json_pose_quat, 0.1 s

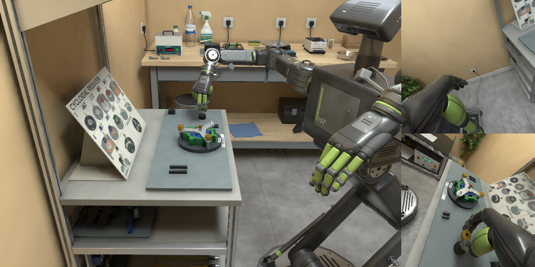R 325 -518 79, -1 -1 -100, 67 74 -1, 19, tips 15 29 124, 24 63 126, 7 63 125, -10 43 56, -22 42 51. L 349 305 261, 0 0 -100, -100 -1 0, 96, tips 15 12 123, 21 -106 124, 4 -106 125, -13 -107 122, -28 -104 102. Base. Camera 781 691 618, -30 -83 -46, -94 34 1
{"right": {"position": [0.325, -0.518, 0.079], "rotation": [0.002, -0.362, -0.932, 0.005], "gripper": 0.019, "thumb": [0.015, 0.029, 0.124], "index": [0.024, 0.063, 0.126], "middle": [0.007, 0.063, 0.125], "ring": [-0.010, 0.043, 0.056], "little": [-0.022, 0.042, 0.051]}, "left": {"position": [0.349, 0.305, 0.261], "rotation": [0.002, 0.710, -0.704, -0.001], "gripper": 0.096, "thumb": [0.015, 0.012, 0.123], "index": [0.021, -0.106, 0.124], "middle": [0.004, -0.106, 0.125], "ring": [-0.013, -0.107, 0.122], "little": [-0.028, -0.104, 0.102]}, "base": [0.000, 0.000, 0.000]}

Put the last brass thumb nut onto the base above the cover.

{"right": {"position": [0.334, -0.465, 0.093], "rotation": [0.001, -0.239, -0.971, 0.004], "gripper": 0.003, "thumb": [0.016, 0.043, 0.120], "index": [0.023, 0.055, 0.124], "middle": [0.006, 0.058, 0.123], "little": [-0.021, 0.041, 0.051]}, "base": [0.000, 0.000, -0.001]}
